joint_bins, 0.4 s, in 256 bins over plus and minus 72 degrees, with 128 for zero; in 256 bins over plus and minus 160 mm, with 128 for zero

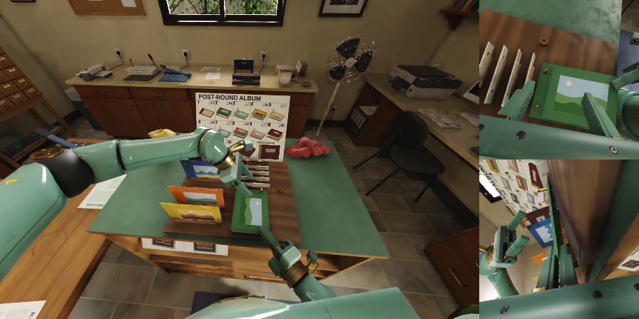R joints -40 -4 -6 118 -83 28 -28, 307 -108 43, 90 43 -10, -12 4 -99, 4. L joints 82 15 -95 83 -95 61 -57, 445 -78 116, -12 -55 -83, -98 20 1, 70. Torso joints 406. Base. Head -7 46. Camera 124 -10 570, 69 -8 -72, -12 -99 0

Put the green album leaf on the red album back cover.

128 128 128 128 128 128 127 0 128 128 128 128 128 128 128 162 128 128 128 128 128 128
